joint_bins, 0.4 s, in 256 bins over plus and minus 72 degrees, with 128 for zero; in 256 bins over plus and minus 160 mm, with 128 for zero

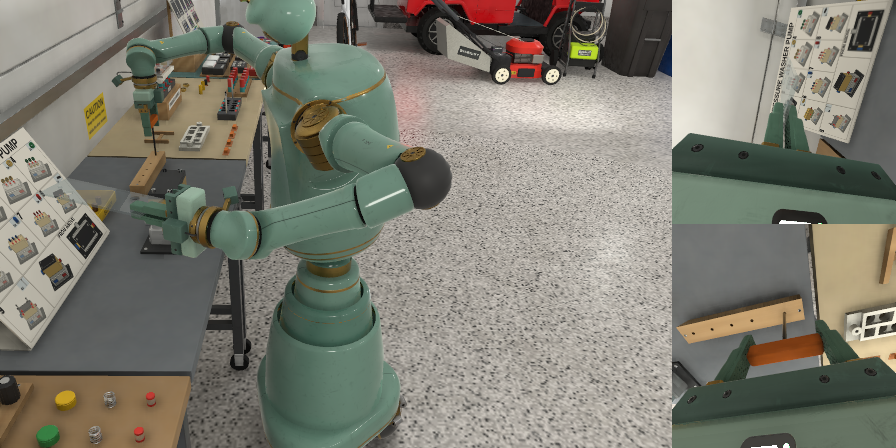R joints 126 74 -119 105 -115 104 8, 446 -419 975, -2 1 -100, -21 -98 0, 79. L joints 70 111 -83 131 44 30 -68, 435 354 1099, 82 -57 0, 0 0 -100, 5. Torso joints 288. Base. Camera 342 1269 1567, -24 -84 -49, -97 25 4

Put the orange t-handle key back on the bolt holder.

127 128 128 128 128 127 128 161 128 128 128 128 128 128 128 0 128 128 128 128
